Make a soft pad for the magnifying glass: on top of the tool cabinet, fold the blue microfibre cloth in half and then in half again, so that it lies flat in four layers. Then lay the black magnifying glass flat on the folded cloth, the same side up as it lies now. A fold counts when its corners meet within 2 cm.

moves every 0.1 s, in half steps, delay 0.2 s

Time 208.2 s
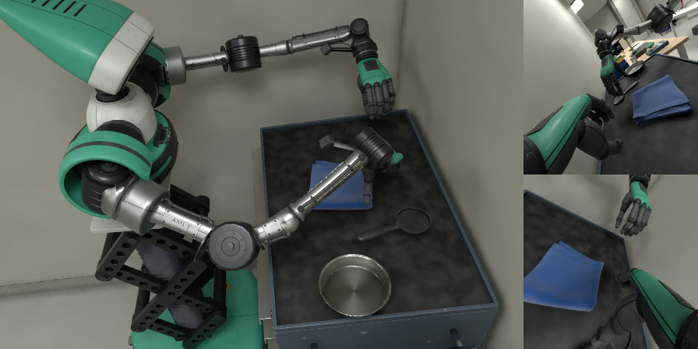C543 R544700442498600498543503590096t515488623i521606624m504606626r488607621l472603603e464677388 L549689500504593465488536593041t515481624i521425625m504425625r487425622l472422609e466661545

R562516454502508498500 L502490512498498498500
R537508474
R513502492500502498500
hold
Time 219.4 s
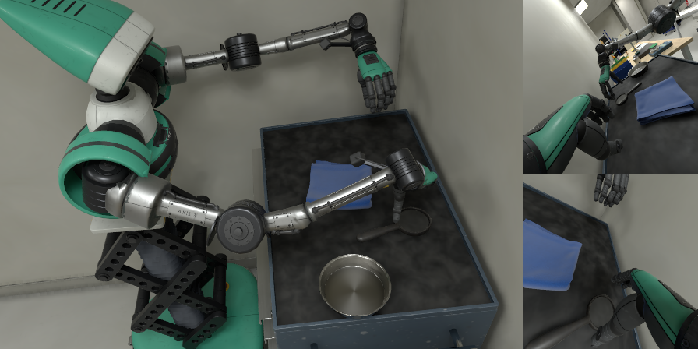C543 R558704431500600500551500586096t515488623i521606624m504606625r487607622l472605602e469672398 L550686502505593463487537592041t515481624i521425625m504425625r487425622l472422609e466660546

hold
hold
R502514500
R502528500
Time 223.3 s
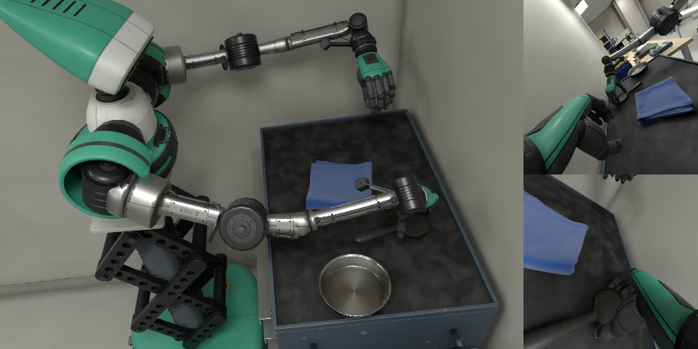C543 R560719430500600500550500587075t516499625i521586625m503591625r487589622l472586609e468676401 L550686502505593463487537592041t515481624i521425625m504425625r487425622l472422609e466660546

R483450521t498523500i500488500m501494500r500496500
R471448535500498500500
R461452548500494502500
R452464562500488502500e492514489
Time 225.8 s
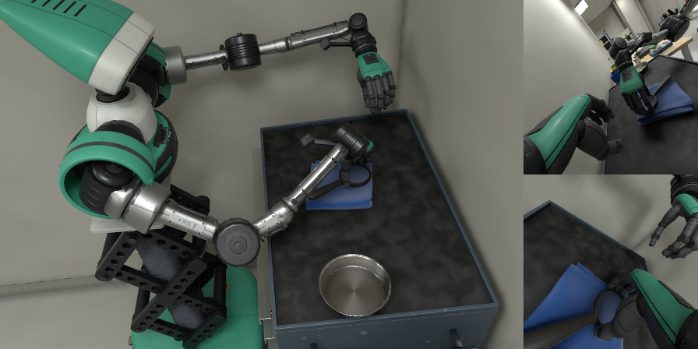C543 R530713470500600501525500597074t515499625i521585626m504591625r487589622l472586609e462691401 L550686503505593463487537592041t515481624i521425625m504425625r487425622l472422609e466661546

hold
Rt500511501i499494500m500496500r500498500
Rt499500500i500499500m500499500r500499500
Rt500499500i500501500m500501500r500501500l500501500
Rt500499500i500502500m500502500r500502500
Rt500499500i500503500m500503500r500503500l500503500
Rt500498500i500503500m500503500r500503500
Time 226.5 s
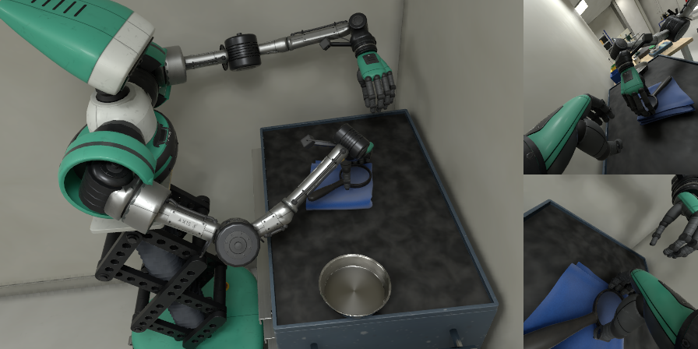C543 R530714470500600501525500597077t515497624i521586626m504592625r487589622l472587609e462691401 L550686503505593463487537592041t515481624i521425625m504425625r487425622l472422609e466661546

Rt500493499i500512500m500508500r500512500l500511496
Rt500492499i500513500m500512500r500515500l501511495
Ri500510499l501510495
Ri500506499l500507496
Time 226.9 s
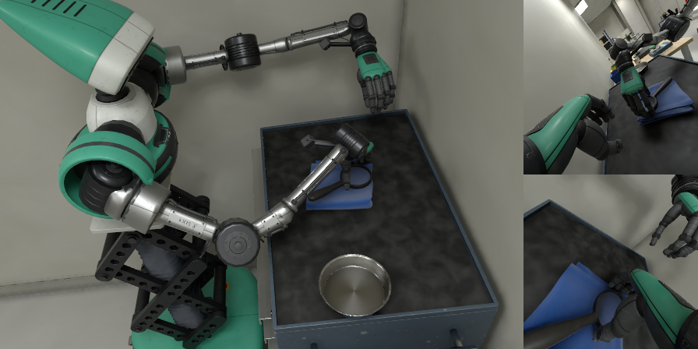C543 R530713470500600501525500597086t515493624i521593626m504597625r487595622l472592608e462691401 L550686503505593463487537592041t515481624i521425625m504425625r487425622l472422609e466661546

R498500500i500503499
hold
Rl499504498
hold
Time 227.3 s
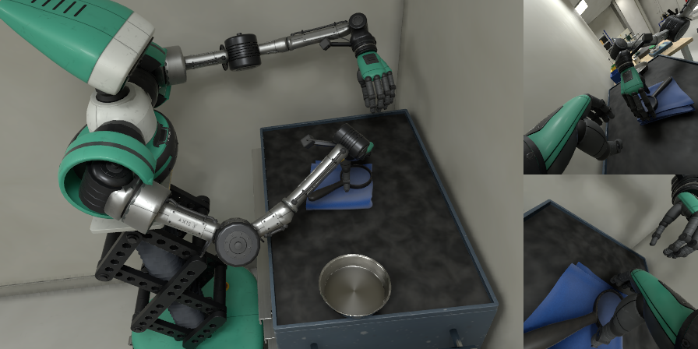C543 R530713470500600501525500597096t515488623i521604625m504606625r487607622l473600604e462691401 L550686502505593463487537592041t515481624i521425625m504425625r487425622l472422609e466661546

hold
hold
hold
hold
hold
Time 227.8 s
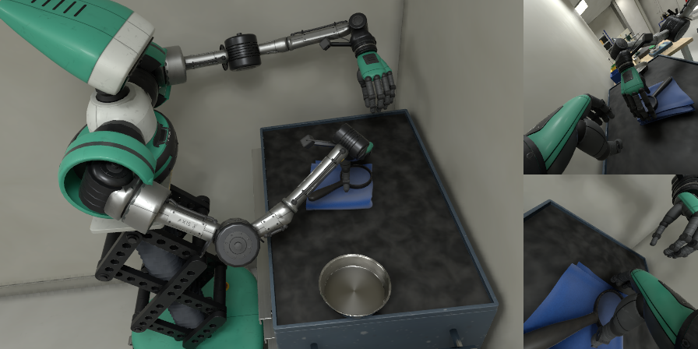C543 R530714470500600500525500597096t515488623i521605624m504606625r487607622l472604602e462691401 L550686503505593463487537592041t515481624i521425625m504425625r487425622l472422609e466661546

R500498500
R500496500
R500494500
R500490500
R500486500
R498478500
R498468500
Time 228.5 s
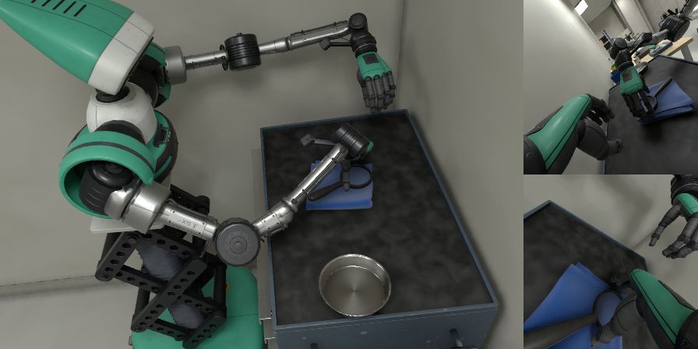C543 R530713470500600500526500597096t515488623i521605624m504606625r487607622l472604602e462691401 L550686503505593463487537592041t515481624i521425625m504425625r487425622l472422609e466661546

R497454494
R495444482500502500500
R492440463500506500500
R487446439500510500500
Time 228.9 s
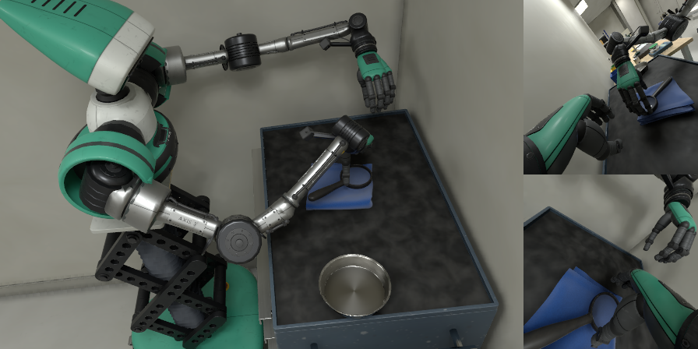C543 R530706469500600500525500597096t515488623i521605624m504606625r487607622l472604602e463688401 L550686503505593463487537592041t515481624i521425625m504425625r487425622l472422609e466661546

R480454420498514500500
R479460410500516500500
R478460408500516502500
R478462408500514502500
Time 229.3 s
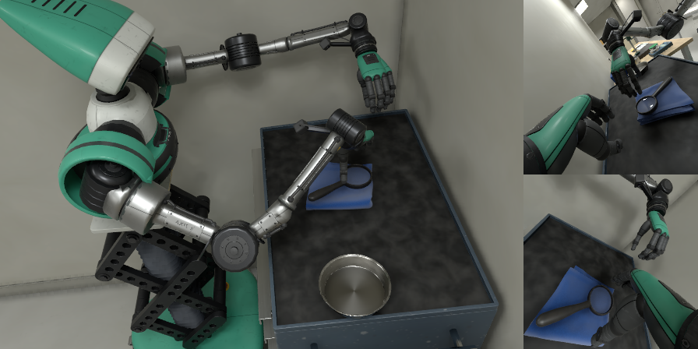C543 R528695458500600500532500595096t515488623i521605624m504606625r487607622l472604602e462686393 L550686503505593463487538592041t515481624i521425625m504425625r487425622l472422609e466661546

R480466420500512502500
R484474436498510500500
R492482459498508500500
R497492482
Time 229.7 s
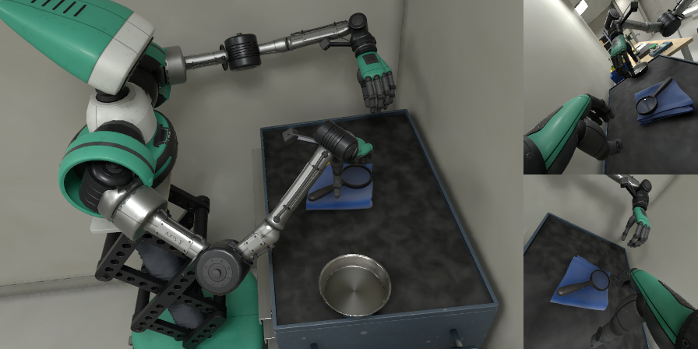C543 R523687439500600501542499591096t515488623i521605624m504606625r487607622l472604602e456685381 L550686502505593463487537592041t515481624i521425625m504425625r487425622l472422609e466661546

R499498496
hold
hold
hold
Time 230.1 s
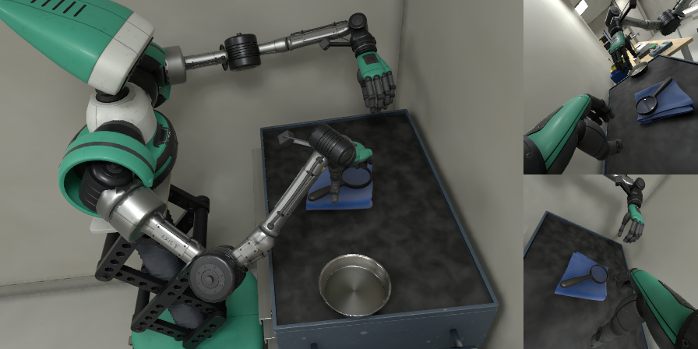C543 R522685434500600500545500589096t515488623i521605624m504606625r487607622l472604602e455684378 L550686502505593463487537592041t515481624i521425625m504425625r487425622l472422609e466661546

hold
hold
hold
hold
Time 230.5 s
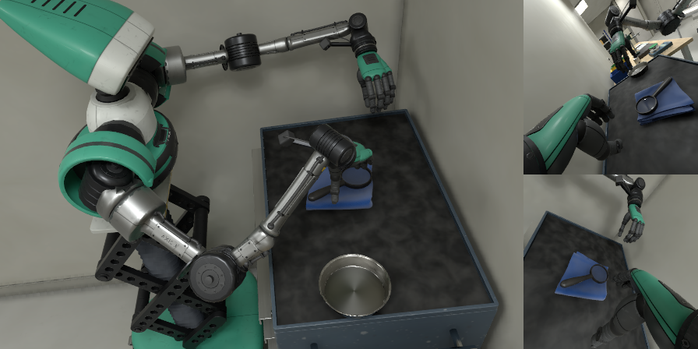C543 R522685433500600500545500589096t515488623i521605624m504606625r487607622l472604602e455684378 L550686502505593463487537592041t515481624i521425625m504425625r487425622l472422609e466661546

hold
hold
hold
hold
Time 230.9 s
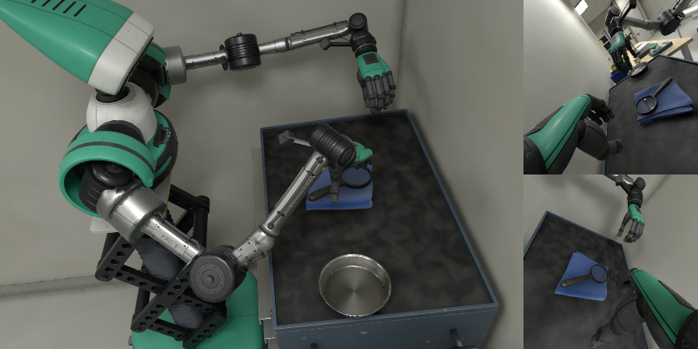C543 R522685433500600500545500589096t515488623i521605624m504606625r487607622l472604602e455684378 L550686502505593463487537592041t515481624i521425625m504425625r487425622l472422609e466661546

done
